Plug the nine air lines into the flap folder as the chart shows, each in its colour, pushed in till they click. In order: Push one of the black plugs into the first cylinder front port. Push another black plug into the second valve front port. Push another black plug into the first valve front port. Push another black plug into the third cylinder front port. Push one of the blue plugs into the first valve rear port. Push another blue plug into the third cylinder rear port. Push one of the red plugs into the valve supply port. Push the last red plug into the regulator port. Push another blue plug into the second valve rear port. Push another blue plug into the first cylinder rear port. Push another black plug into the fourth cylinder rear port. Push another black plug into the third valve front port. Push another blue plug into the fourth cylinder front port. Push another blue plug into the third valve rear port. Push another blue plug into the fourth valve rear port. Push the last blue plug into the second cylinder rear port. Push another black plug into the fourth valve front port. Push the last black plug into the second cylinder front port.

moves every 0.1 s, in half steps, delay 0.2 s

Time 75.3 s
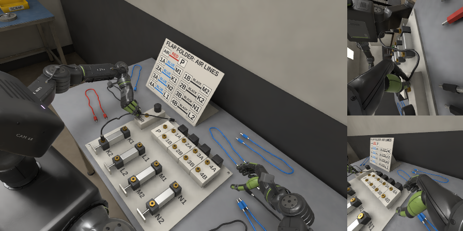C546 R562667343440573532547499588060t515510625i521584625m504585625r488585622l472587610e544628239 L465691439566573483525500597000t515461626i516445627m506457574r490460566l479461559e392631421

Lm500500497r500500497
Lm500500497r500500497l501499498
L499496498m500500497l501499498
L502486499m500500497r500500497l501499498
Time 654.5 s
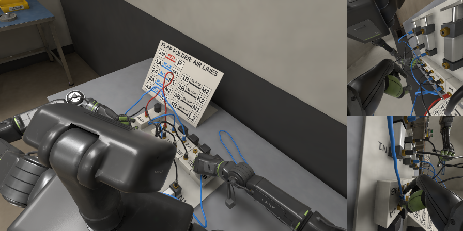C546 R537692371507573568400500510005t515532624i516561626m507543571r490541564l478539558e604639280 L468659392587534536462499592011t515472624i515434625m506457574r490460566l479461560e361643351

Rt502519493i503482492m500500497r500500498l500500498
Rt504529486i506471485r500500497
Rt504532485i506469484m500500497l501500497
Rm500500497r500500497l501500497
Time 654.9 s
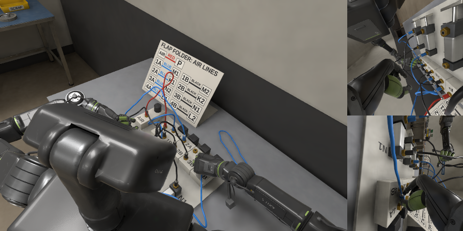C546 R537692370507573568400500510002t515534625i516558626m506544574r490540566l479539560e604639280 L468659392587534536462499592011t515472624i515434625m506457574r490460566l479461560e361643351

Rm500500497r500500497
Rm500500497r500500497l500500498
Rm500500497r500500497l500500498
hold
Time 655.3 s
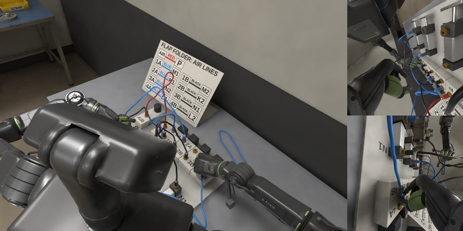C546 R537692371507573568400500510000t515535624i516557625m506544570r490540562l479539556e604639280 L468659392587534536462499592011t515472624i515434625m506457574r490460566l479461560e361643351

Ri506470484m500500497r500501497l500501498
R499496498
R501486497m500500497l500501498
R501476497498500501500
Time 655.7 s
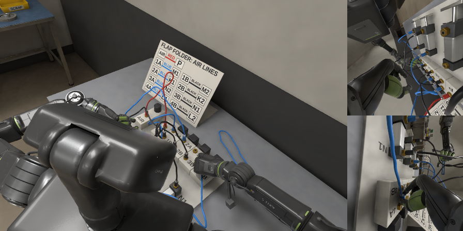C546 R537692371507573568400500510000t515535624i516557625m506545566r491540558l479540553e604639280 L468659392587534536462499592011t515472624i515434625m506457574r490460566l479461560e361643351

R503474501491504504500m500501498r499501499
R502476505483508510500e501482517
R502478510475510513500l500501499
R501480513472510515500m500500499r500501499
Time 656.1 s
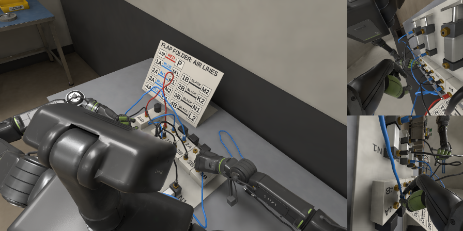C546 R537687371506576564401498512001t515535624i516557625m506545564r490541557l479541552e604638280 L468659392587534536462499592011t515472624i515434625m506457574r490460566l479461560e361643351

R499482513472510515500
R499480512472512515500
R499482512472512517500
R499484513472512517500
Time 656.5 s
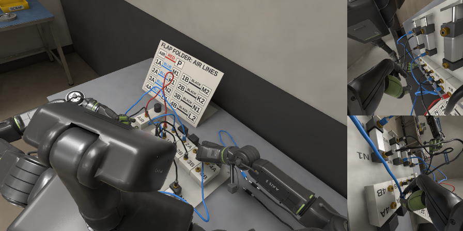C546 R537684373501589546403491521001t515535624i516557625m506545563r490542556l478542551e603635286 L468659392587534536462499592011t515472624i515434625m506457574r490460566l479461560e361643351

R498488516472512515500
R498490516472510515500
R497490517472510515500
R495492518472512515500
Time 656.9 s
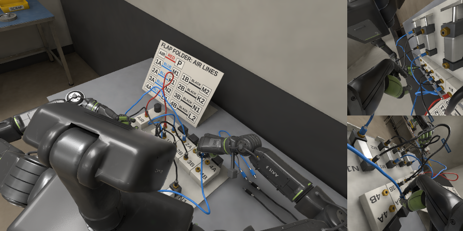C546 R537682376493596526407485532001t515535624i516557625m506545563r490542556l478542551e602635293 L468659392587534536462499592011t515472624i515434625m506457574r490460566l479461560e361643351

R495494518472512515500
R495494518472510515500
R495496518472510515500
R495496518473512514500
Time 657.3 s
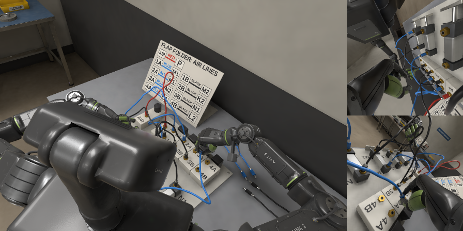C546 R535681379483598506412482544001t515535624i516557625m506545563r490542556l478542551e599635300 L468659392587534536462499592011t515472624i515434625m506457574r490460566l479461560e361643351

R495498518473512514500
R493500519473510514500
R492502517479508512500
R493506514484506509500
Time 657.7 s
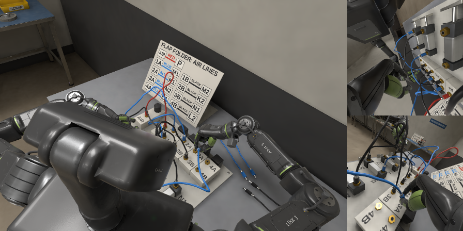C546 R533680383472595487418483554001t515535624i516557625m506545563r490542556l478542551e595636307 L468659392587534536462499592011t515472624i515434625m506457574r490460566l479461560e361643351

R494510511
R495510509498502501500
R498506505
R500502500
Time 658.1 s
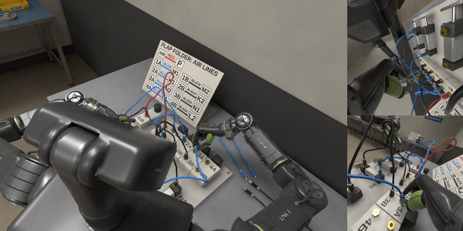C546 R532682386466592479421484559001t515535624i516557625m506545563r490542556l478542551e592638313 L468659392587534536462499592011t515472624i515434625m506457574r490460566l479461560e361643351

hold
hold
hold
hold
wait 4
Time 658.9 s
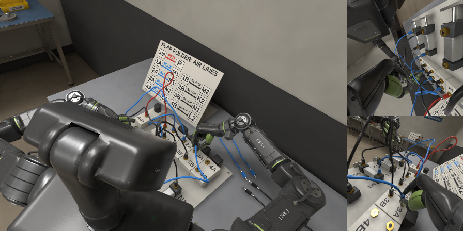C546 R531683387466592479421484559001t515535624i516557625m506545563r490542556l478542551e591638314 L468659392587534536462499592011t515472624i515434625m506457574r490460566l479461560e361643351

hold
R503498501489500505500
R505500506477500508500
R504502509472500511500
R502502510472500511500
R504502509473500508500
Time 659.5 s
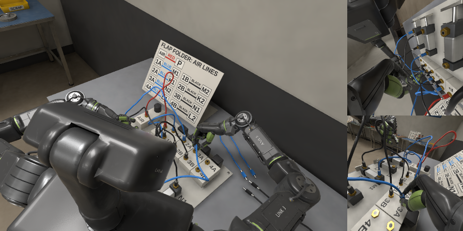C546 R532683387462587469422488561001t515535624i516557625m506545563r490542556l478542551e589639316 L468659392587534536462499592011t515472624i515434625m506457574r490460566l479461560e361643351

R505502506475500507500
R503500501485500505500
hold
R501496497
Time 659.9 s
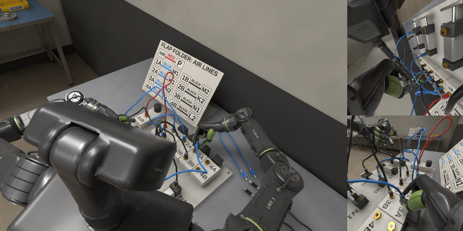C546 R532684389457577453422495563001t515535624i516557625m506545563r490542556l478542551e582640324 L468659392587534536462499592011t515472624i515434625m506457574r490460566l479461560e361643351

hold
hold
hold
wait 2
R499500498
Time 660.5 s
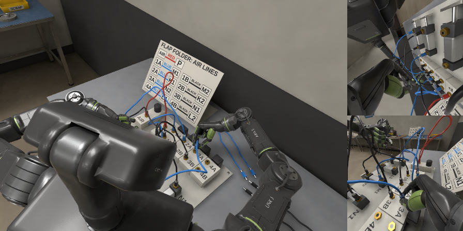C546 R532683389457577453422495563001t515535624i516557625m506545563r490542556l478542551e581640325 L468659392587534536462499592011t515472624i515434625m506457574r490460566l479461560e361643351

R499502498
R499504498
R501504497
R501504497
R501506497498500501500t506532485r500501499
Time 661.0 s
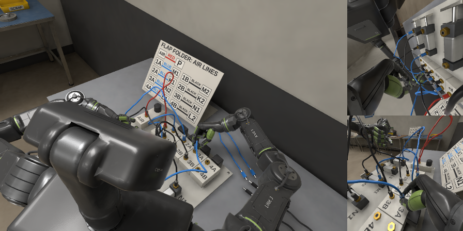C546 R532684389457577453422495563001t515535624i516557625m506545563r490542556l478542551e581640325 L468659392587534536462499592011t515472624i515434625m506457574r490460566l479461560e361643351

R502506499493500503500
R503504503487500506500
R504506505485500507500
R503506503485500507500
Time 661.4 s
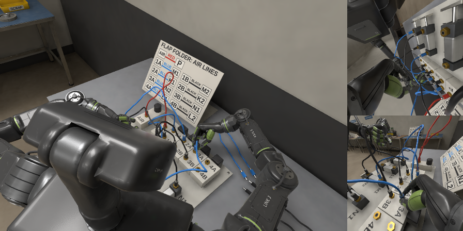C546 R532685389455574450422496563001t516535624i516557625m506545563r490543556l478542551e579641326 L468659392587534536462499592011t515472624i515434625m506457574r490460566l479461560e361643351

R502504499
hold
R500502496
hold
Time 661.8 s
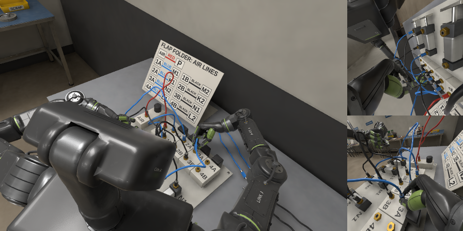C546 R532686390453568444423498563001t516535624i516557625m506545563r490543556l478542551e574642331 L468659392587534536462499592011t515472624i515434625m506457574r490460566l479461560e361643351

hold
hold
R502506495t503531485
R502510495
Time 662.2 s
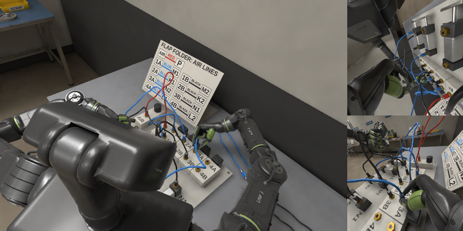C546 R532686390453568444422498563001t517535624i516557625m506545563r490543556l478542551e574642331 L468659392587534536462499592011t515472624i515434625m506457574r490460566l479461560e361643351

R502512495
R500512496
R500516496
R499518494
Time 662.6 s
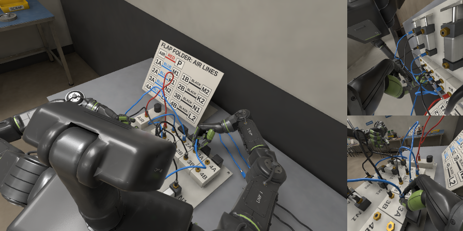C546 R532687390453568444422498563001t517536624i516557625m506545563r490543556l478542551e573642331 L468659392587534536462499592011t515472624i515434625m506457574r490460566l479461560e361643351

R499520494
R499522494
Rt500531485
hold
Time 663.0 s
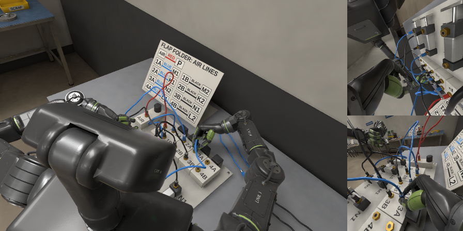C546 R532688391452568445423497563001t519535624i517557625m506545563r490543556l478542551e572643331 L468659392587534536462499592011t515472624i515434625m506457574r490460566l479461560e361643351

hold
hold
R499520492
R500524491
R500522491
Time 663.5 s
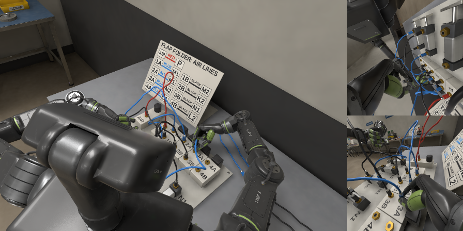C546 R532688391452568444423497563001t519535624i517556625m506545563r490543556l478542551e572643331 L468659392587534536462499592011t515472624i515434625m506457574r490460566l479461560e361643351

R500522491
hold
hold
hold
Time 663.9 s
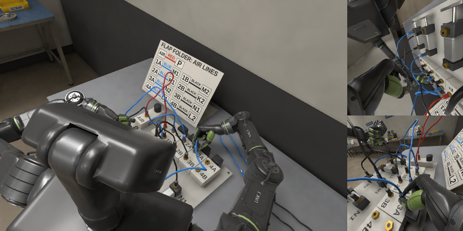C546 R533689390452568445423497563000t519536624i517557625m506545563r490543556l478542551e572643331 L468659392587534536462499592011t515472624i515434625m506457574r490460566l479461560e361643351

R499514494
R501508493
R502502495
R502498495
Rt501531486
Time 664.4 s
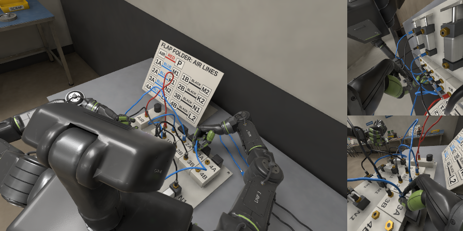C546 R533689390452568444422498563001t519536624i516557625m506545563r490543556l478542551e572643331 L468659392587534536462499592011t515472624i515434625m506457574r490460566l479461560e361643351

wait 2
Rt501516494i503484493
Rt500500499i500500501
Rt500498500i500502500
Rt500496500i499503500
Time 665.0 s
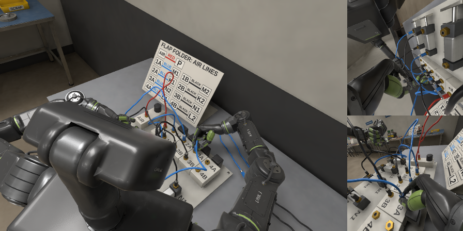C546 R533689390453568444423498563001t518535624i516557625m506545563r490543556l478542551e573643331 L468659392587534536462499592011t515472624i515434625m506457574r490460566l479461560e361643351

Rt499492500i499507499m500500502r500499502l500499501
Rt497492500i498508499m500497504r500498506l501497503
Rt497496500i499506499m500498508r500499505l501498505
Ri500502500m500499504r500499503l500499503
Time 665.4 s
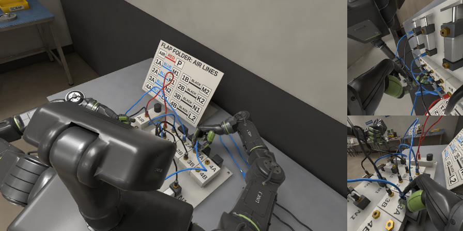C546 R533689390453568444422498563008t518531624i516562626m506545563r490542556l478542551e573643331 L468659392587534536462499592011t515472624i515434625m506457574r490460566l479461560e361643351

Rm500500503r500500502l500500502
Rm500500502r500500502l500500502
R506492504r500500502
R516482515m500500502r500500502l500500502
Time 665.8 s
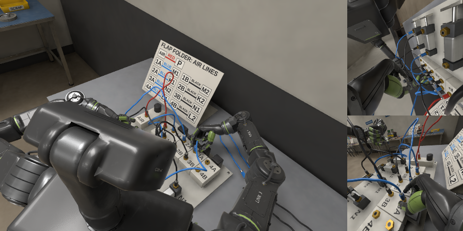C546 R533689390453568444422498563014t515527624i515568625m506543569r490541561l478539555e573643331 L468659392587534536462499592011t515472624i515434625m506457574r490460566l479461560e361643351

R521470517m500500502r500500502l500500502
R526456508m500500502r500500502
R530444498m500500502r500500502l500500502
R533436490m500501502
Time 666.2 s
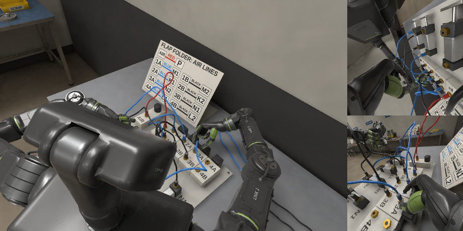C546 R536686393453568444423498563013t515527624i516567625m506543571r490541564l479539558e569641334 L468659392587534536462499592011t515472624i515434625m506457574r490460566l479461560e361643351

R525446491
R513472494
hold
hold
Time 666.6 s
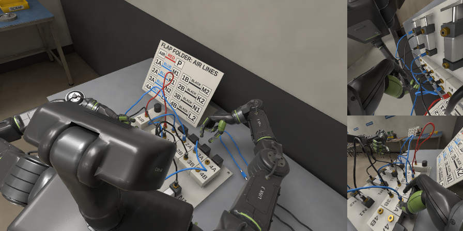C546 R542674393453569444422498563014t515527624i516567625m506543573r490541566l478539559e573635333 L468659392587534536462499592011t515472624i515434625m506457574r490460566l479461560e361643351

hold
L503498497
R503498492 L505498496 B500500501
R507498490 L506498495500502500500 B501501503
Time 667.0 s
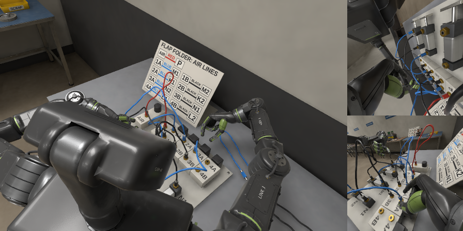C546 R542673393453568444422498563014t515527624i516567625m506544574r490541566l478539560e573634333 L468659392587534536462499592011t515472624i515434625m506457574r490460566l479461560e361643351

R510498489500502500500 L509496496 B501501505
R510498489 L512498497500502500500 B501501506
R513498485500504500500 L515498494500504500500 B501501507
R516498482 L516498493 B502502509
